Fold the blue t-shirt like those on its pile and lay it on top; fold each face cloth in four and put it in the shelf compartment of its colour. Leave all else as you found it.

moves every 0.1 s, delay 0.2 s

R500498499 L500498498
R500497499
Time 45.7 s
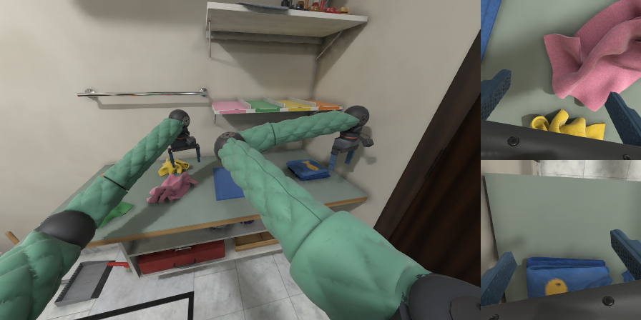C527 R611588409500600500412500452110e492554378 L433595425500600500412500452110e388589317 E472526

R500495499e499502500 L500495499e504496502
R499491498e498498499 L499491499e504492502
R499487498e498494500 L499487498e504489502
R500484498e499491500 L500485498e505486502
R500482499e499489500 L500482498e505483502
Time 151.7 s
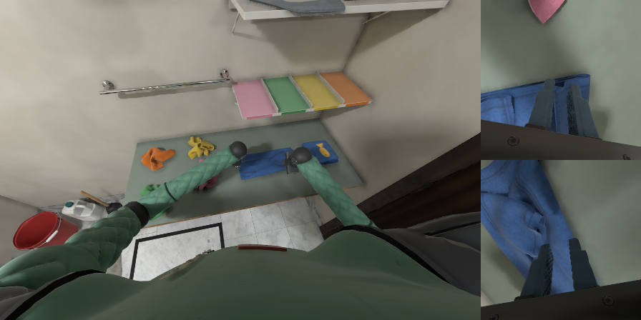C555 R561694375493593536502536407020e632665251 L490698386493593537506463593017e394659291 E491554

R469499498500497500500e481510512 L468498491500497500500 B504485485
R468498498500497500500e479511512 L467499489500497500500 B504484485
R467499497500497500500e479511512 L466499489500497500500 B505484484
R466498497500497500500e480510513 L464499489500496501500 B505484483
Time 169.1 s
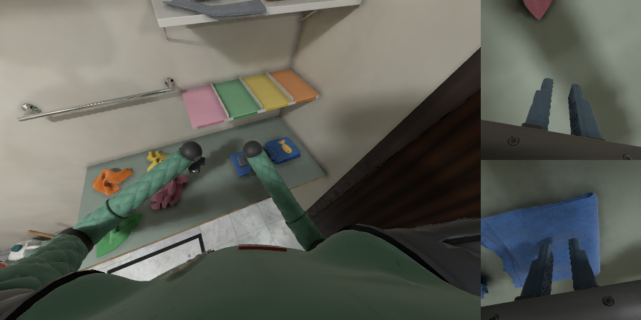C555 R508694378492596527407503463020e580683265 L440684365490596526499474597020e358650263 E491554

R485506509499500498500 L468491475498487497500
R485507510499500497500 L469491475497488496500
R485507512498500497500 L469490474497488496500
R486507511498501498500 L472490476498489496500e484490472
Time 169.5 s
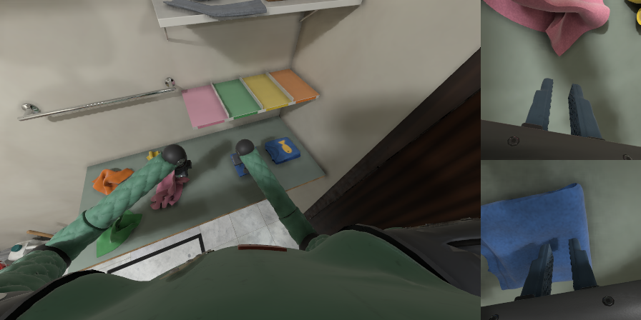C555 R501697382496597524407505463020e575682271 L426680354491597521480478595020e349646250 E491554

R488506510499501498500 L475490479499490497500
R490504507500500498500 L481492482499492498500
R493503505 L487494486499494499500
L494496493499497499500
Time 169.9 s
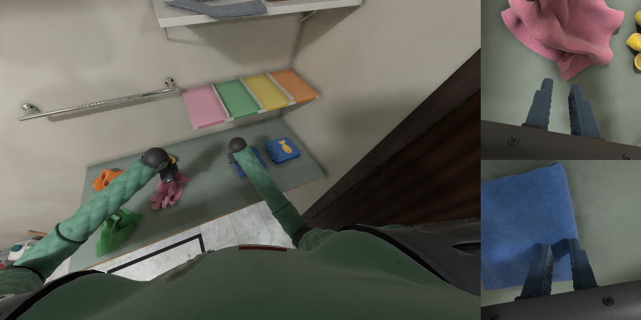C555 R496700386500597523407508464020e569681277 L416677346493598518466481592020e343641239 E491554

R500499501500500500500
hold
hold
hold
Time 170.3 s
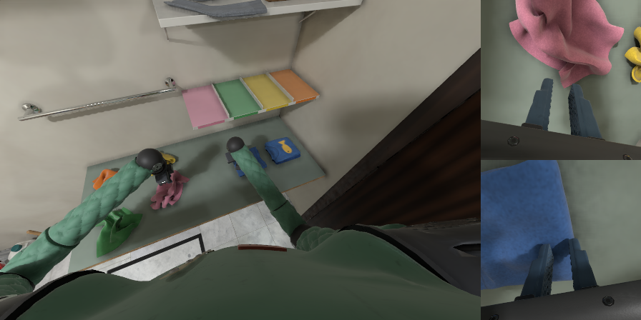C555 R495701387500597522407508464020e569681278 L414676344494598517463482591020e341640237 E491554

hold
R502499499 L502499498
R503499499
hold
hold
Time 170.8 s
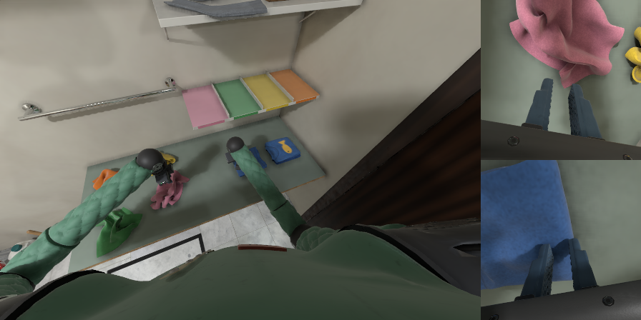C555 R495701387500597522407508464020e569681278 L414676344493598517463482591020e341640237 E491554

R501498499
hold
R502500500499500500532
R503503501
R504505502498501499500
R504508501497501499500
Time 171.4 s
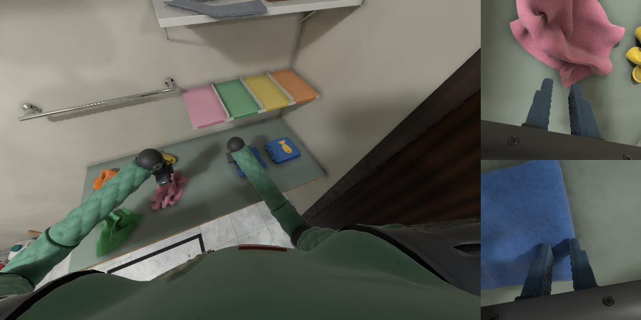C555 R495701387500598522407508464020e569681278 L414676344493598517463482591020e341640237 E491554

R503510501498500499500
R502510499
R501510498
R500510498 L502498499
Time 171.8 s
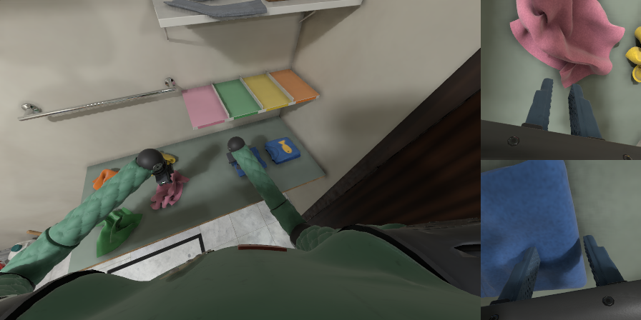C555 R496705388501598519407508464052e568681279 L414676344493598517463482591020e341640237 E491554

R501509499
R501506499
R501504499
hold
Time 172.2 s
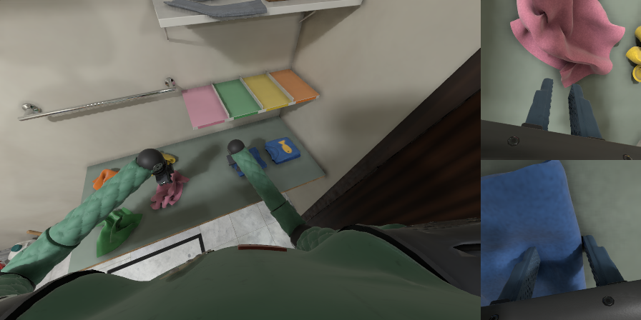C555 R496709388502598519407509464052e569681277 L414676344493598517463482591020e342640237 E491554

hold
R501503499499500501460
R501503499499500501490
R501503499500500501490
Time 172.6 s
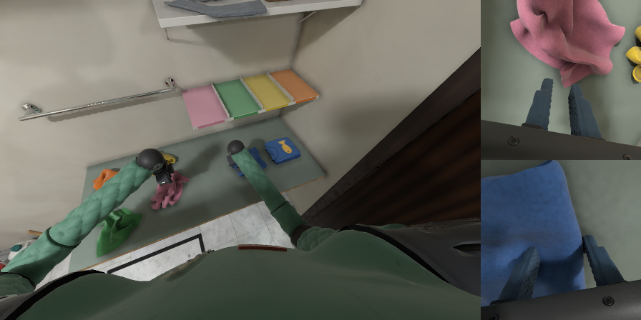C555 R496710388502598519407509464052e569681278 L414676344493598517463482591020e342641237 E491554

R501503499500500501490
R501503498499500501490
R501503499499500501490
R499503498499500501490
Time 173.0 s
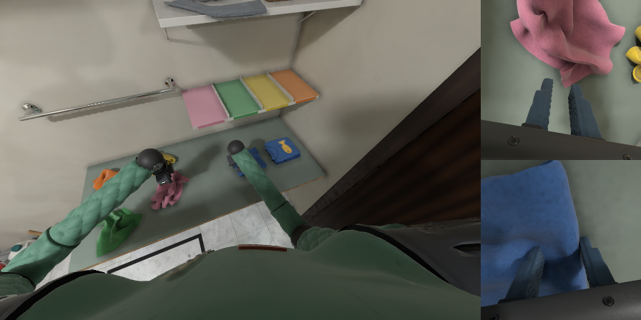C555 R496710388502598520407509464034e569681278 L414676344493598517463482591020e342641237 E491554

R499503498500500501490
R499504498500500501490
R500503498499500501490
R500504499499500501492
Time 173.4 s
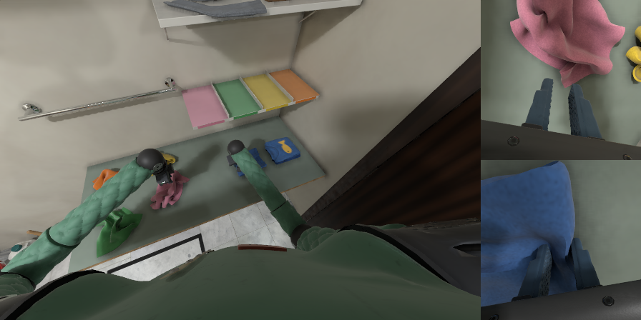C555 R497709388503598520407510464016e569681278 L414676344493598517463482591020e341641237 E491554

R500504499499500501492
R500504498500500501495
hold
hold
